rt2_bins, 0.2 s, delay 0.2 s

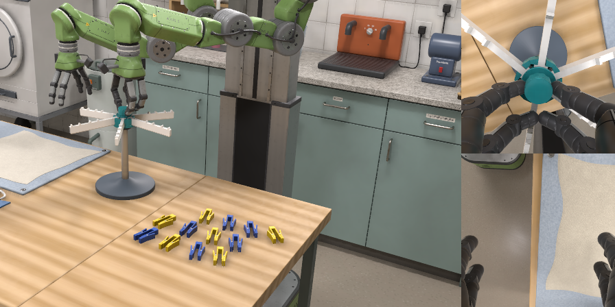R 346 -473 164, 0 0 -100, 100 7 0, 126, tips 18 -74 147, 18 74 147, -18 74 147, -18 -74 147. L 512 -111 236, 0 0 -100, -37 -93 0, 23, tips 18 20 147, 18 -20 146, -18 -6 142, -18 8 143. Base. Camera 1740 828 741, -83 -42 -38, -47 88 5

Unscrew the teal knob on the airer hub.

0 128 128 128 128 128 128 0 128 128 128 128 128 128 128 128 128 128 128 128 128 128 128 128 128 128 193 128 130 128 128 126 128 128 126 128 128 131 129 128 128 128
